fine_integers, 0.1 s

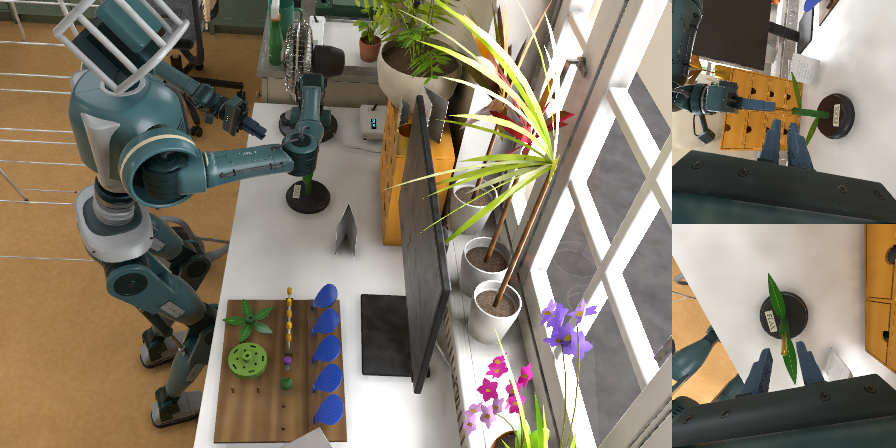R 508 -2 943, -2 -2 -100, 87 -50 0, 34. L 402 109 945, 55 -80 -24, -14 20 -97, 11. Base. Camera -127 -1315 2111, 35 61 -71, 89 -44 6
50832,-205,94289,27114,15685,-366,3398,40151,10944,94550,-6554,21276,-16625,1108,0,0,0

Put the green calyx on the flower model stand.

50831,-205,94589,27116,15684,-366,3398,40146,10935,94552,-6555,21275,-16629,1108,11,-1,-2
